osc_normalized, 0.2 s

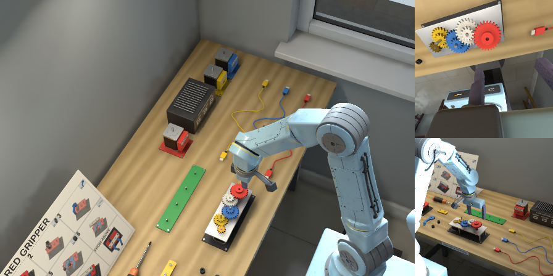R 443 -72 171, 1 -1 -100, -3 -100 1, 72. Camera 119 715 1603, 29 -51 -81, -89 -45 -4

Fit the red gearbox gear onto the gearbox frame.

[-0.055, -0.001, 0.088, 0.000, 0.000, 0.000, -1.00]
